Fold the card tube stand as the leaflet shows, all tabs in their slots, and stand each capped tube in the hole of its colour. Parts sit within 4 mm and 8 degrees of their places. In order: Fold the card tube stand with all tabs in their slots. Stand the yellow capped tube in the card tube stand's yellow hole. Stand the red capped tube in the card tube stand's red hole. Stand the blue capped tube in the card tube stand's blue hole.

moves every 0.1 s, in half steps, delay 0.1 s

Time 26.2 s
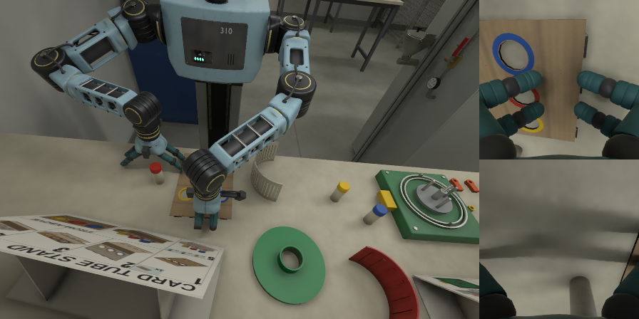C549 R445647364496600500600504496111t518405613i519592615m481592614r481407614e379591401 L490645325501599517497517401030t519523609i519477609m481477609r481523609e540581374

L501484506
Ri500503497m500503497 L501484506
Rm500503497 L501482506
Ri500503497 L502482507
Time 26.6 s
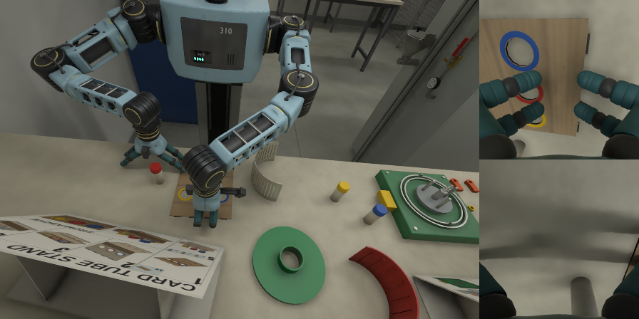C549 R444648364496600500600504496111t518405613i519594613m481594613r481407614e379591401 L490643325501599517497517401030t519523609i519477609m481477609r481523609e541579374

L502482507
L502482507
L501482506
L501482508
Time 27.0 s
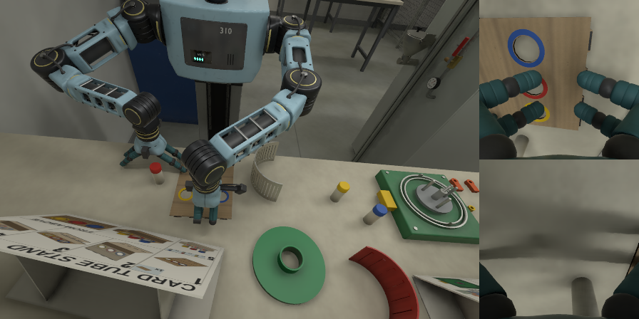C549 R444648364495600500600505496111t518405613i519595612m481595612r481407614e379591401 L490640326501599517497517401030t519523609i519477609m481477609r481523609e542578373

Ri500501499 L501486506
hold
hold
Rm500501499
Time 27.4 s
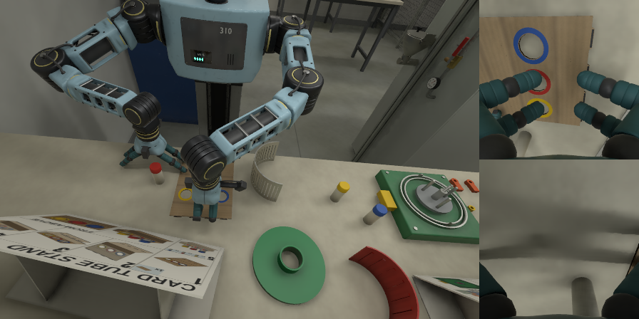C549 R444648364495600500600505496111t518405613i519596612m481595612r481407614e379591401 L490638327501599517497517401030t519523609i519477609m481477609r481523609e543577373

hold
Ri500499500m500500499
Lt500502503i500498503m500498503r500501503
Ri500499500m500499500 Lt500511513i500489513m500489513r500511513
Ri500501499m500501498 Lt500524520i500473521m500473521r500526521
Rm500503497 Lt500537518i500465519m500465519r500535519
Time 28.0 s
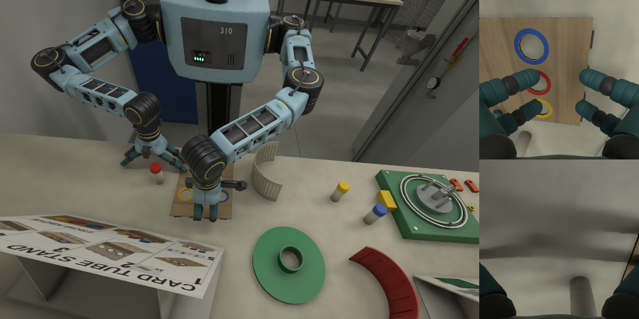C549 R445647364496600500600504496111t518405613i519593614m481593614r481407614e379591401 L490638327501599517497517401041t519529617i519472616m481472616r481528616e543577373

Ri500503497 Lt500532510i500468511m500468511r500532511
Li500481504m500481504r500519504
Rm500503497 Lt500508500i500489500m500489500r500512500
hold
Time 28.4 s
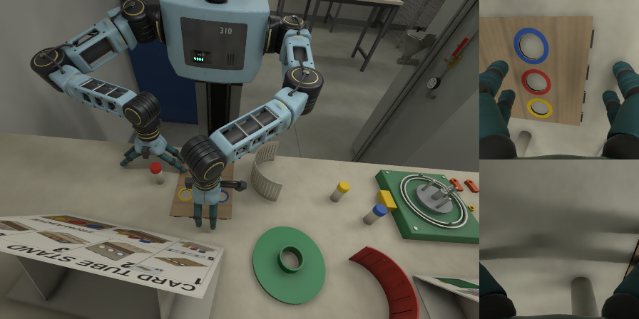C549 R444648364496600500600504496111t518405613i519594613m481594613r481407614e379591401 L490638327501599517497517402111t519565631i519438631m481438632r481562631e543577373

Lr500503500
L499498502499500502500t500488500i500512500m500512500r500487500
L493498502496500505500i500512500m500512500r500487500
L487498503492498506500t500489500i500511500m500511500r500488500
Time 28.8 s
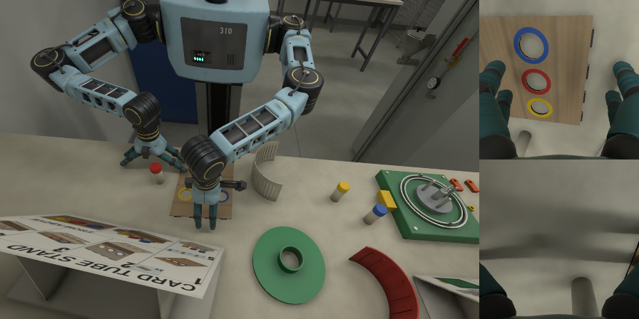C549 R444648364495600500600505496111t518405613i519594613m481595612r481407614e379591401 L490638327501599517497517401112t519564631i519436631m481436631r481564631e543577373

L483496502491498508500t500490499i500510499m500510499r500489499
L479494500489498509500t500489500i500511500m500511500r500488500
Rm500501499 L477492499488498511500t500489500i500511500m500511500r500488500
L474492499485496511500t500489500i500512500m500512500r500489500
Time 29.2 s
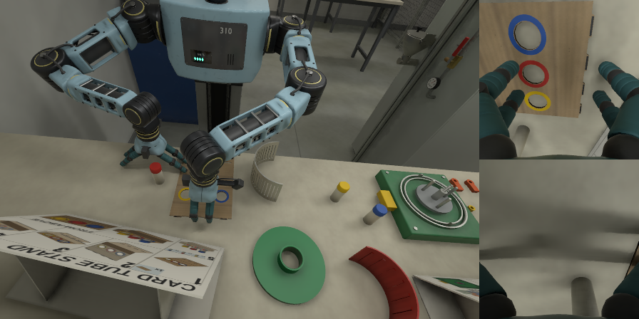C549 R444648364495600500600505496111t518405613i519594613m481595612r481407614e379591401 L487638326496599512497512401078t519547631i519452631m481452631r481547631e545577373

L474492499485496511500t500493500i500510500m500510500r500490500
L476494498488498511500t500497500i500503500m500503500r500496500
L480494499489498509500t500494499i500509499m500509499r500490499
Rm500499500 L484500500t500484498i500522496m500522496r500478496
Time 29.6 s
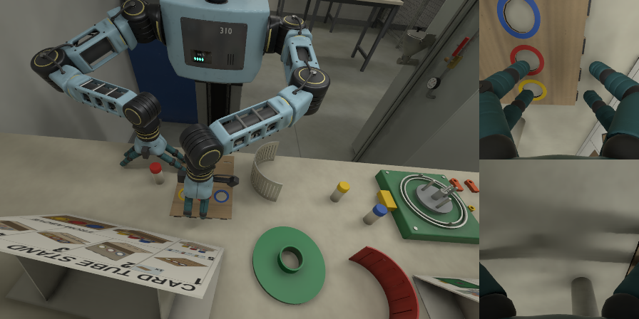C549 R444648364495600500600505496111t518405613i519595613m481596612r481407614e379591401 L482637326491599504498504400061t519539631i519462631m481462631r481537631e547577373

L492510501496498505500t500499500i500501500m500501500r500501500
L499518502
L502522501499500502500i500488501m500488501
Ri500502498m500502498 L503518503
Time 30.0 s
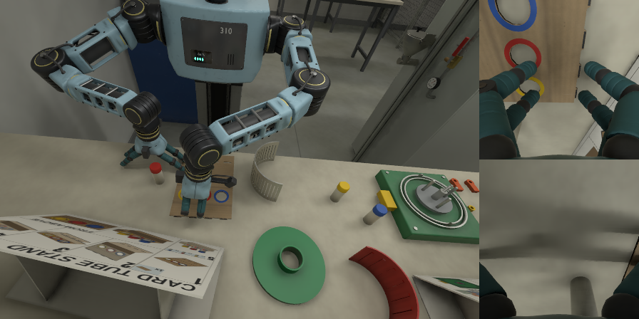C549 R444647364496600500600504496111t518405613i519594613m481593614r481407614e379591401 L481638326488599502499502400052t519535631i519467631m481467631r481533631e547578373

L502512501i500497500m500497500
hold
Ri500502498
hold
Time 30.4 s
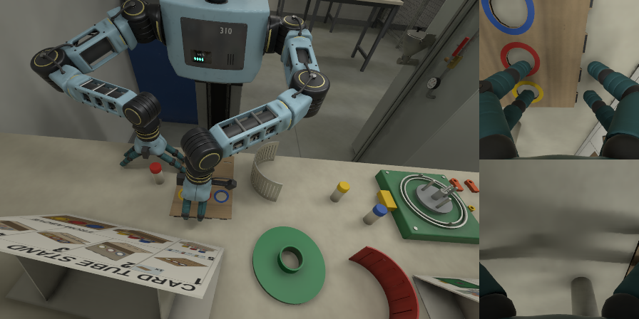C549 R444648364495600500600505496111t518405613i519595612m481595613r481407614e379591401 L481640326488599501499501400058t519537631i519463631m481463631r481537631e547579374

Rm500501499
Ri500501499
L502504504500500503500
L501508506501500506500
L501510506499500507500
Ri500499500m500499500 L501510506499500507500
Ri500499501m500499501 L500510503
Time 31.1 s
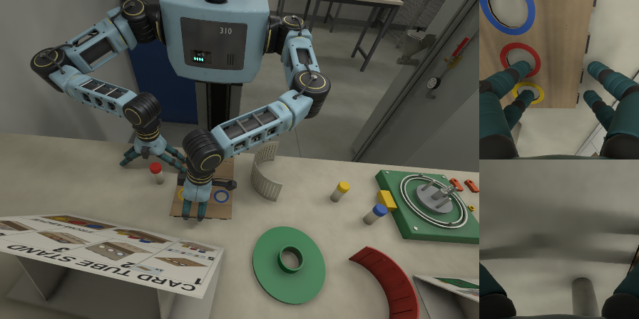C549 R444648364495600500600505496111t518405613i519596611m481596611r481407614e379591401 L481641326487599502499502400059t519537631i519462631m481462631r481537631e549580374

L500508503
L499508502
L500508503
Ri500499501m500499501
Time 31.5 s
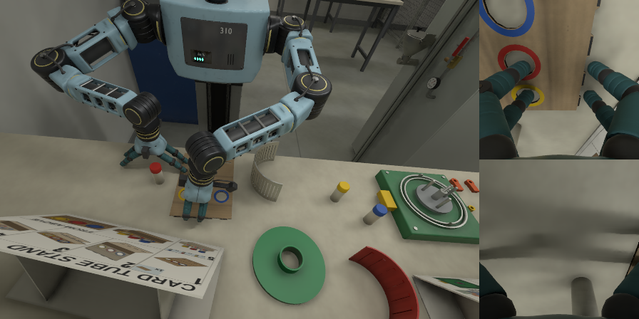C549 R444648364495600500600505496111t518405613i519595612m481596612r481407614e379591401 L481643326484599501499501400059t519537631i519462631m481462631r481537631e549581374

Rm500498501
L502506501
Ri500498502m500498501
hold
hold
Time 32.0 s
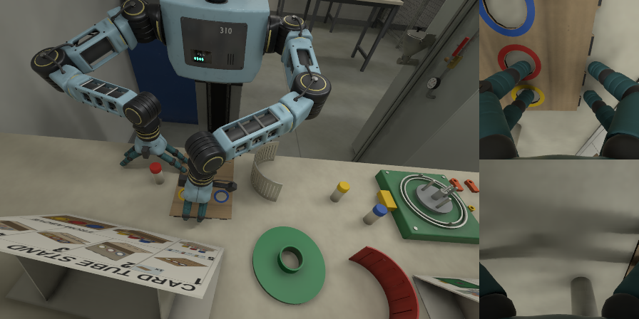C549 R444647364495600500600505496111t518405613i519595612m481593614r481407614e379591401 L481643326484599501499501400059t519538631i519463631m481462631r481537631e549581374

Ri500498501 Lt500495500i500505500m500505500r500495500
Rm500501499
Lm500505500
Lt500495500i500505500m500505500r500495500
Lt500495500i500505500m500505500r500495500
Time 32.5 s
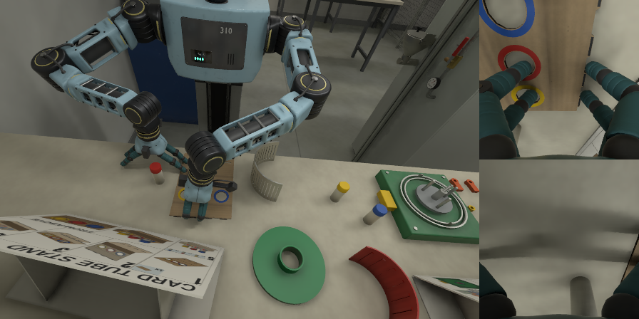C549 R444647364496600500600504496111t518405613i519593614m481594613r481407614e379591401 L481643326484599501499501400055t518535631i519464631m481467631r481533631e549581374

Ri500501499m500501498 Lt500495500i500500501m500505500
Lt500495500
Rm500502498 Lt500498500i500503500r500497500
Ri500501499 Lt500495499i500510499m500508498r500492498
Rm500503497 Lt500494499i500511499m500509498r500491498
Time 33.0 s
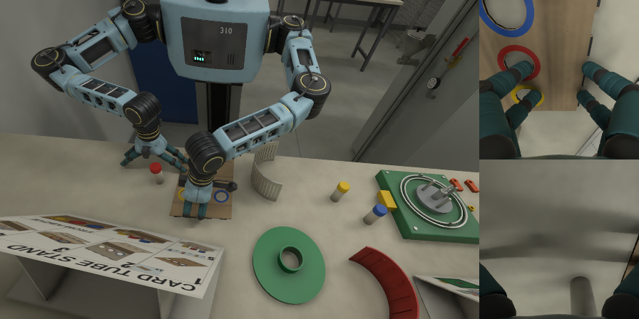C549 R444647364496600500600504496111t518405613i519594614m481593614r481407614e379591401 L481643326484599501499501400051t518531631i519464631m481472631r481529631e549581374

Ri500501499 Li500512499m500509498r500491498
Rm500502498 Lt500493499i500511499m500507499r500493499
Lt500496500i500505500m500500501r500500501
L500504503t500498500i500503500m500496501r500504501
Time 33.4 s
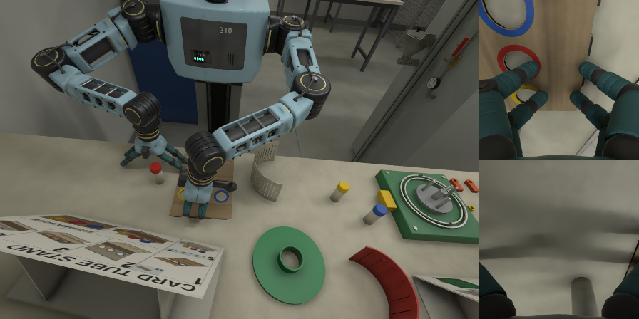C549 R444648364495600500600505496111t518405613i519595613m481594613r481407614e379591401 L481643326484599501499501400040t518528630i519471630m481480629r481520629e549581374

L500502503499500502500t500498501m500498501r500502501
L500498503496500502500t500499501i500500501
L500494503m500500501r500500501
L502492504493500502500i500499500m500499500
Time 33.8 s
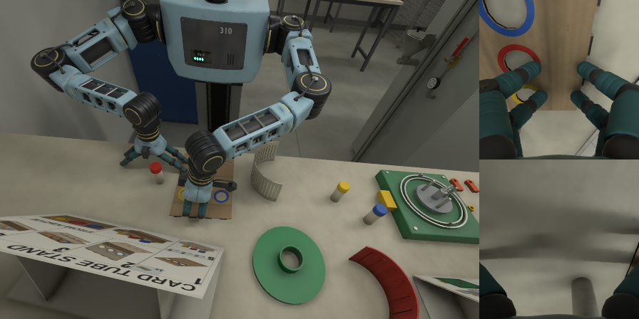C549 R444648364495600500600505496111t518405613i519595612m481595612r481407614e379591401 L481643326484599500499500400036t518526631i519474630m481479630r481521630e550581374

Rm500500499 L502488504490500502500i500499500r500501500
L503486505486500501500t500500499r500501500
Rm500500499 L501486506486500501500t500503500i500499501m500494501r500507500
Ri500499500 L501486506484500500500t500503500
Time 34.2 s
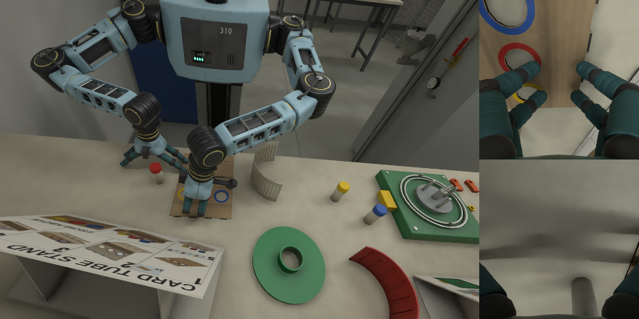C549 R444648364495600500600505496111t518405613i519595612m481594613r481407614e379591401 L480642327483599497499496400036t518525631i519473631m481478630r481522631e552580374

Rm500502498 L499486507483500499500
L499484507482500500500m500497500
Rm500503497 L499482507482500500500r500501500
Ri500502498m500503497 L499486507
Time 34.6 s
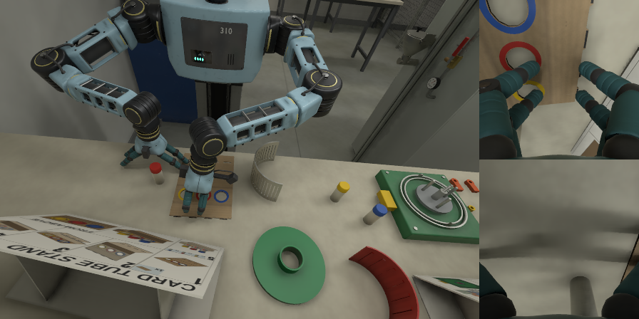C549 R444647364496600500600504496111t518405613i519593614m481593614r481407614e379591401 L481639327484598486499486401040t518528631i519472631m481473631r481528631e555578374

hold
Ri500503498
Ri500502498
Rm500502498
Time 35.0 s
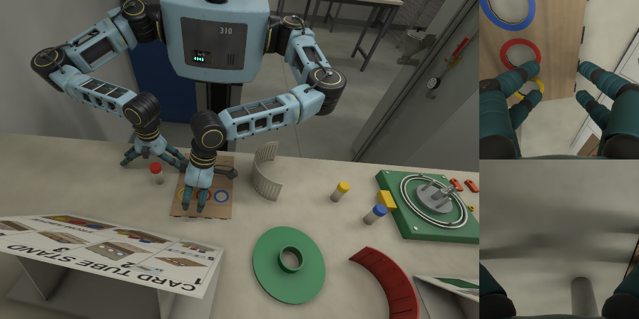C549 R444648364495600500600505496111t518405613i519595613m481595613r481407614e379591401 L480637328483597481499481402040t518528631i519472632m481472631r481528631e557577374

hold
Ri500499501 Lt500502501i500498500m500498501r500502501
Ri500498501 Lt500510503i500489502m500489503r500511503
Ri500498502 Lt500521503i500475503m500480503r500520503
Ri500497502m500499500 Lt500530500i500470500m500468500r500532500
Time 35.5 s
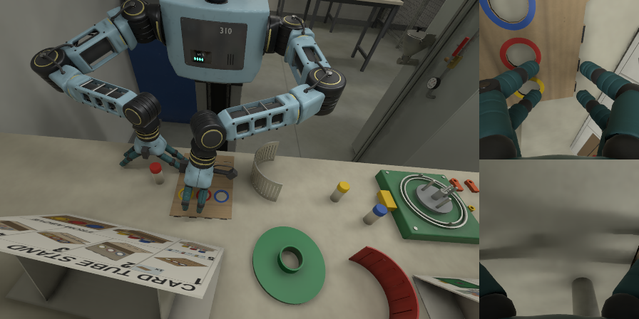C549 R444648364495600500600505496111t518405613i519596611m481596611r481407614e379591401 L480637328483597481499481402044t518531632i519470632m481470632r481530632e557577374

Lt500528498i500471498m500470498r500530498
Lt500518497
Ri500499500 Lt500509498i500489498
hold
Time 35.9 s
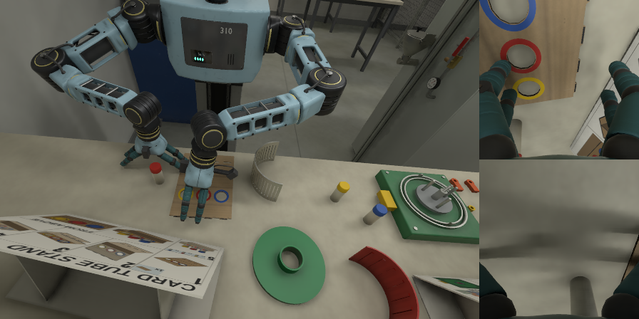C549 R445647364495600500600505496111t518405613i519593614m481593614r481407614e379591401 L481637328483597481499481402108t518562632i519439632m481438633r481562632e557577374

Ri500501499m500503497 Li500498499m500498499
Ri500502498 L500498503500504500500t500489500i500511500m500511500r500489500
Rm500504496 L500500503501510498500m500512500
Ri500502498 L501500506501518498500t500489499i500511499r500489499
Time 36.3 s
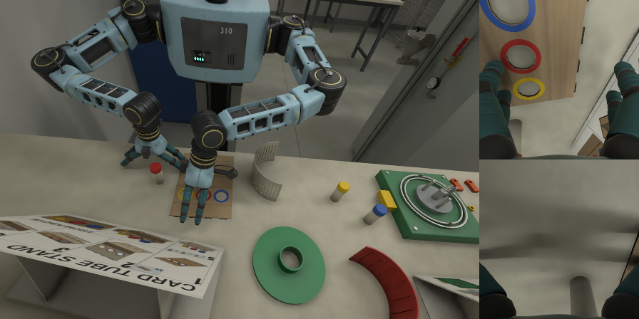C549 R444647364496600500600504496111t518405613i519593614m481593614r481407614e379591401 L480637328483597481498481402112t518564632i519436632m481436632r481564632e557577374

Rm500503497 L501500508501524498500t500490499i500510499m500509499r500491499
Rm500503497 L501500508504528498500t500489499i500510499m500509499r500490499
Rm500503497 L501500511504530498500t500488493i500512495m500510498r500489496
L501500511504532498500t500486487i500512489m500511492r500488491
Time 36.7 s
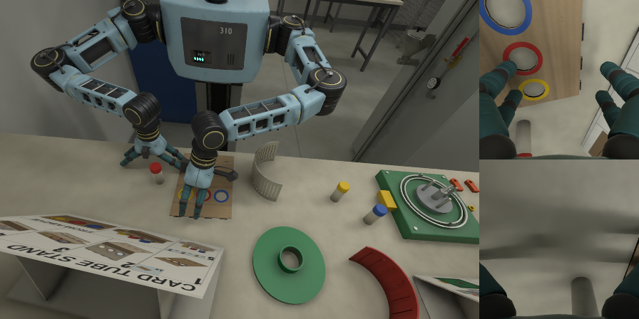C549 R444648364495600500600505496111t518405613i519594613m481594613r481406614e379591401 L480637329482597484489481402086t518550631i519448631m481448632r481552631e557577374

Ri500501499 L500500513504534498500t500484483i500517483m500513486r500485485
L500500513505538497500t500487486i500515484m500516483r500484484
Rm500501499 L501500514505540497500t500490490i500512488m500513486r500487487
L501502514505542497500t500496496i500509492m500510489r500491490
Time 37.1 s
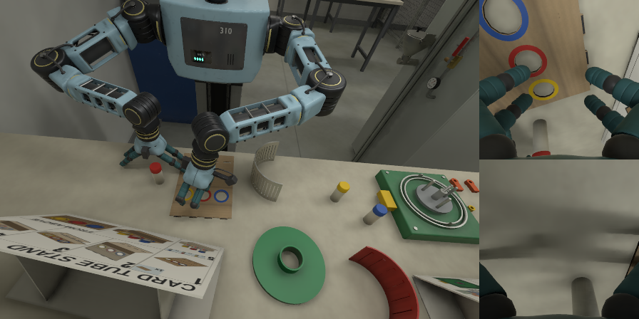C549 R444648364495600500600505496111t518405613i519595612m481596611r481406614e379591401 L480638330481598490469485406046t519530615i519467617m481464621r481534619e557578374

L501504514505542497500t500498497i500503497m500507493r500494494
Ri500499500 L501504514505544497500t500498498i500502497m500502497r500498497
Rm500499500 L498504514505546497500i500502498m500503498r500498498
Ri500499500m500499501 L498502514505546497500i500503498r500498499
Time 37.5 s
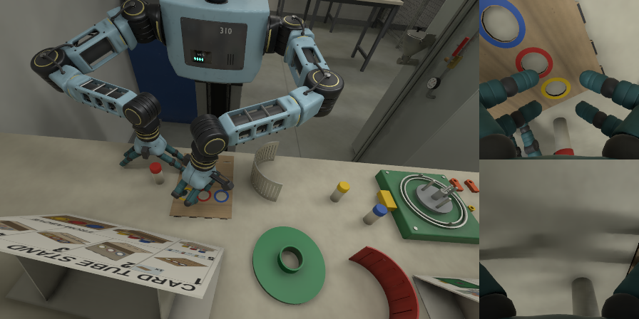C549 R444648364495600500600505496111t518405613i519595612m481596611r481406613e379591401 L479638333482598498447488416035t519525610i519474610m481475610r481525610e556578374

Rm500499501 L497502516508548496500t500499500i500501499r500499499
L497502516508548496500i500501500
Ri500502498 L497502516507548495500
L497502516505546497500
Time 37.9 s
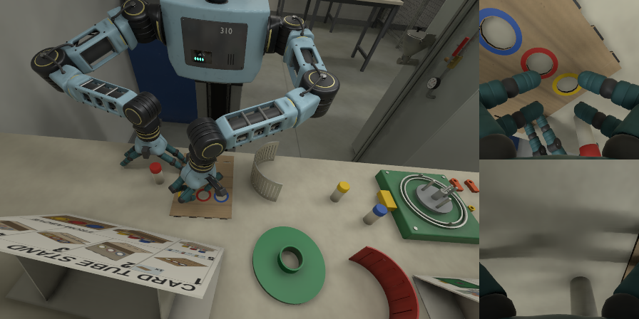C549 R444647364495600500600505496111t518405613i519593614m481595612r481406613e379591401 L479639335484599506427493432031t519524609i519476609m481476609r481523609e553579374

Ri500502498 L497502516505546497500
L498502514505544497500
Rm500499501 L498504514505544497500
Rm500498501 L498504514505542497500
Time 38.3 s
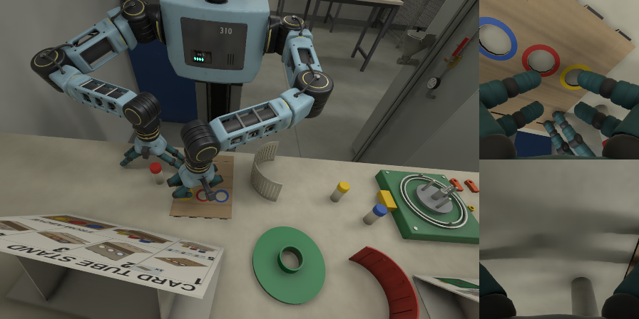C549 R444648364495600500600505496111t518405613i519595613m481596612r481406613e379591401 L478639337489599513412496453031t519523609i519477609m481476609r481524609e549579374

Ri500501499m500498502 L498502514505542497500
L498502514505538497500
L498500514504536498500
L500502513504532498500
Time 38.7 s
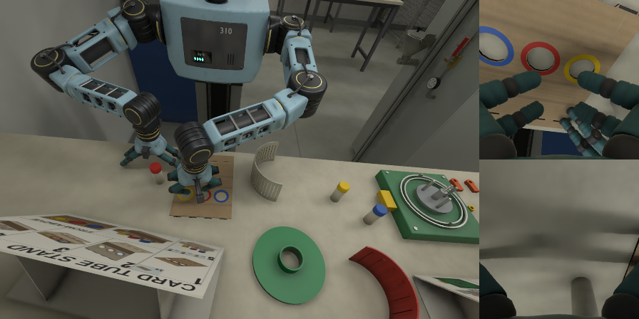C549 R444648364495600500600505496111t518405613i519595613m481595612r481406613e379591401 L478640339494598517404499473031t519523609i519477609m481477609r481524609e545579374

L501502511504532498500
Rm500497502 L502502510504528498500
Rm500497503 L502500510504526498500
Ri500499500 L501502508501520498500
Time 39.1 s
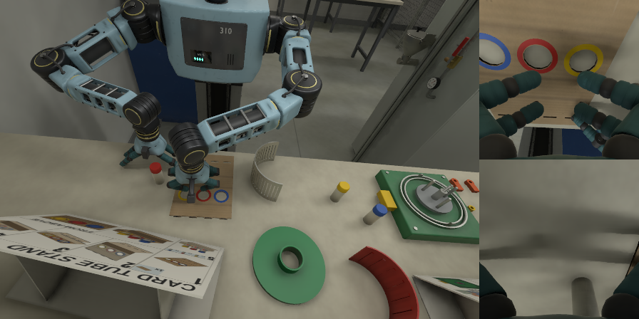C549 R444648364495600500600505496111t518405613i519595612m481595612r481406613e379591401 L477640341499598521400500493031t519523609i519477609m481477609r481524609e543579374

L499508507501512498500
L501516506
Rm500497502 L502522504
Rm500497502 L502524504
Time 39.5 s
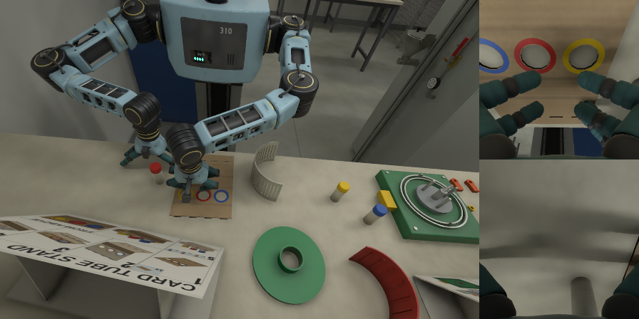C549 R444648364495600500600505496111t518405613i519593613m481595613r481406613e379591401 L477642343502597522400501501031t519523609i519477609m481477609r481524609e541580374

L500524503
Ri500502498 L500520503
Ri500503497 L500512503
Rm500500499
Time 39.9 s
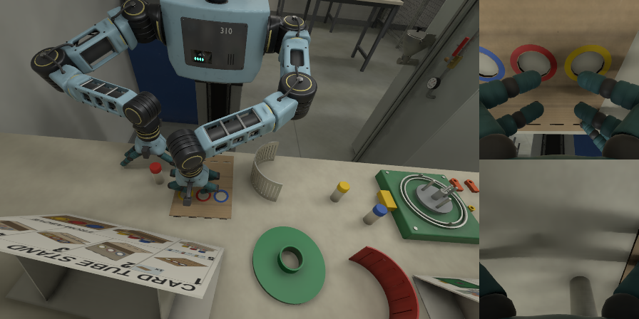C549 R445647364496600500600504496111t518405613i519592614m481593614r481406613e379591401 L477645343502597522400501502031t519523609i519477609m481477609r481524609e541582374

Ri500503497
Rm500501499
Ri500503497
Ri500503497
Rm500501499
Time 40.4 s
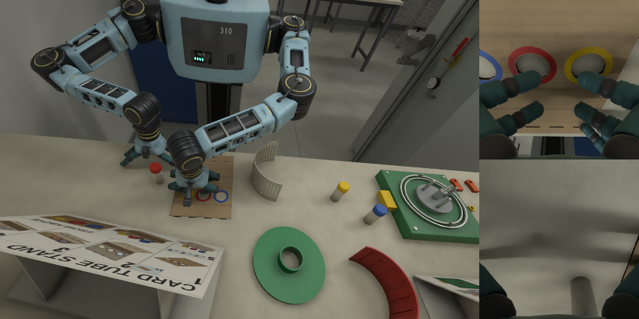C549 R444648364496600500600504496111t518405613i519594613m481594613r481406613e379591401 L477646343502597522400501502031t519523609i519477609m481477609r481524609e541582374

L502500501
L502504501
L500508500
L500512500
L500512503
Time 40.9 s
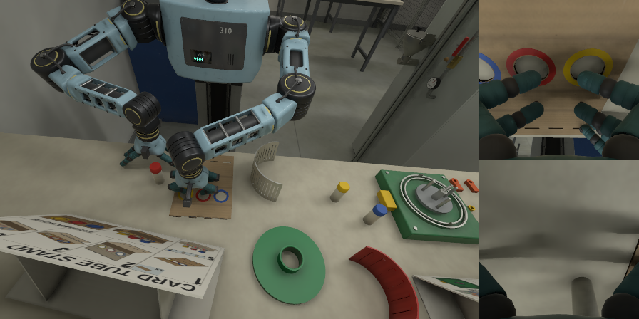C549 R444648364495600500600505496111t518405613i519595612m481595612r481406613e379591401 L477647343502597522400501502031t519523609i519477609m481477609r481524609e540582374

L500512503
hold
Ri500501499 L502508504
hold
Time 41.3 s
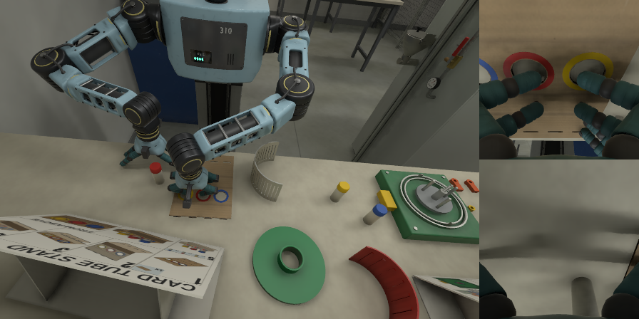C549 R444648364495600500600505496111t518405613i519595612m481595612r481406613e379591401 L477648343501598522400501501030t519523608i519477608m481477609r481524609e540583374

Lt500501501i500499501
hold
Li500499502
Ri500499500 Lt500496501i500504501m500505500r500496500
hold
Lt500496501m500505500r500496501
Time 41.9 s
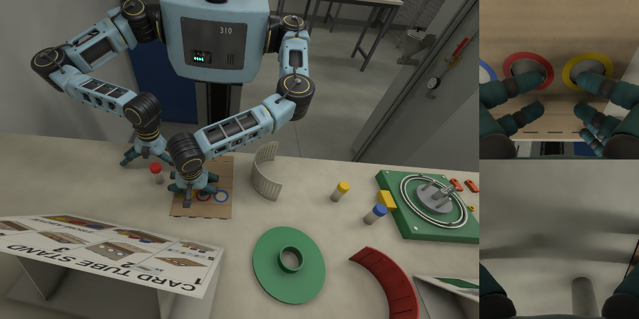C549 R444648364495600500600505496111t518405613i519595612m481595612r481406613e379591401 L476648343501598521400501501029t519523608i519477608m481477609r481523609e540583374

Ri500501499 Lt500496501i500504501m500505500r500496501
Lt500496501i500504501m500505500r500495500
Lt500496501i500504501m500505500r500495500
Ri500501499 Lt500496501i500504501m500505500r500495500
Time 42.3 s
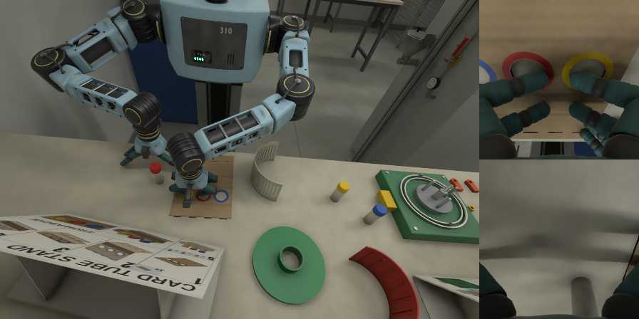C549 R444648364495600500600505496111t518405613i519595613m481594613r481406613e379591401 L476648343501598521400501502017t518516608i519483608m481484609r481517609e540583374

Lt500496501i500499501m500505500r500495500
Lt500501501m500505500r500495500
L503506503m500505500r500495500
L505504504m500505500r500495500
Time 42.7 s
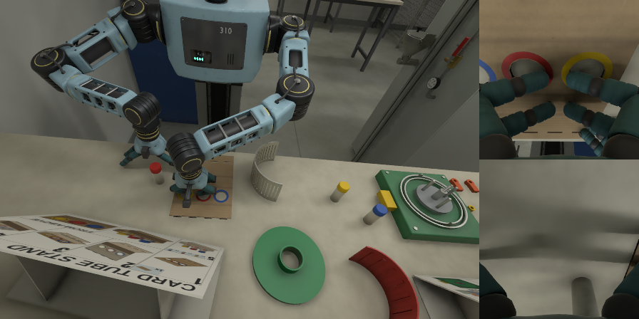C549 R444648364495600500600505496111t518405613i519595612m481595612r481406613e379591401 L476648343501598521400501502014t518513608i519483608m481489609r481512609e540583374

L505502504m500505500r500495500
Rm500499501 L503500503m500504500r500495500
L503498503500500500500t500500501i500500501m500501499r500499499
L503496503494500501500t500498499i500503499m500503497r500497497
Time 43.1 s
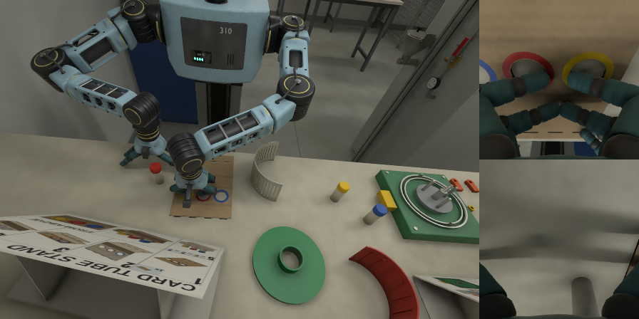C549 R444648364495600500600505496111t518405613i519595612m481595612r481406613e379591401 L477648343501598522400501502014t518514608i519484608m481494609r481507609e540583374

Ri500499500 L503494503490500499500t500497499i500504499
L503492503486500501500
Ri500499500 L503490503482500500500t500498499i500502499m500502499r500498499
L502488504479500500500m500501499r500499499
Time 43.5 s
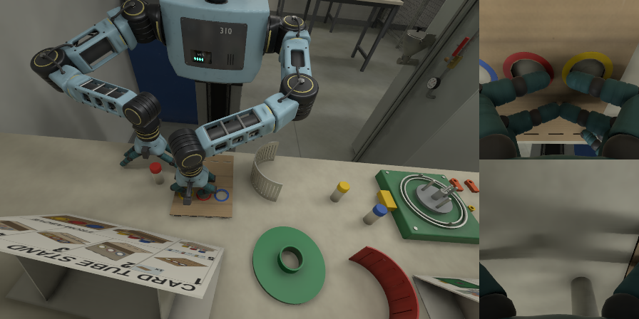C549 R444648364495600500600505496111t518405613i519594613m481595612r481406613e379591401 L477648343502598517400501501013t518514608i519484608m481494608r481507608e542582374

Ri500501499 L502488504476500501500i500501500m500502499r500498499
L499486504473500501500
Ri500502498 L500488503476500501500t500497502i500503502m500502501r500497501
Rm500498501 Li500503502
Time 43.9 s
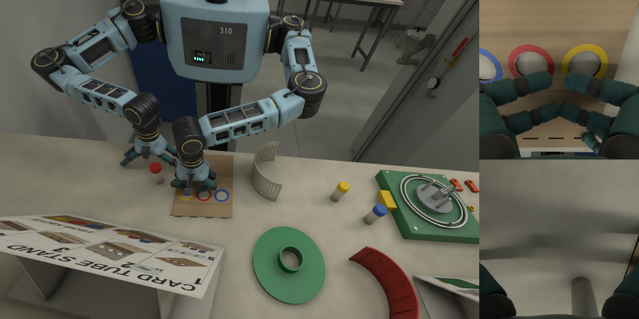C549 R444648364495600500600505496111t518405613i519594613m481595612r481406613e379591401 L477646343501600504400501501010t518512607i519486608m481494608r481507608e547580374

Lt500496501i500504501
Lt500495500i500505500
Lt500495500i500505500
Lt500496500i500505500
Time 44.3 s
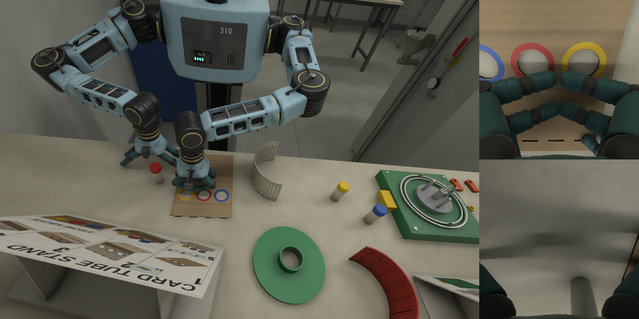C549 R444647364496600500600504496111t518405613i519594613m481593614r481406613e379591401 L477645343501600498400501501000t518507609i519491609m481494610r481506611e548579374

Lt500500499i500501500m500503498r500497498
Ri500502498m500501499 Lt500498498i500503497m500506496r500494496
Li500504496r500493495
Lt500497498i500504497
Rm500501499 Lm500506496
Lr500494496
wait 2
R501504506 L502496501501494498500t500500499i500501499m500504497r500497497
